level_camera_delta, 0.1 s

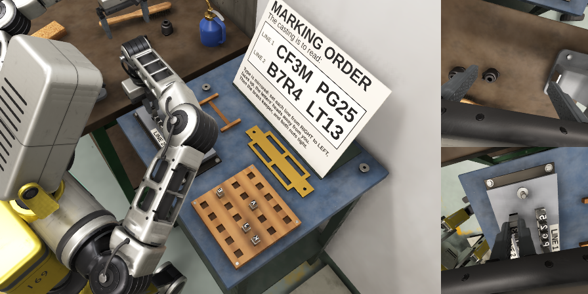R -207 846 665, 0 100 0, 83 0 56, 12. L -283 748 890, 0 100 0, -83 0 -56, 110. Base. Camera 912, -2 85 53, 100 2 0

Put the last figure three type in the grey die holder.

R500503500500500500488 B500500500
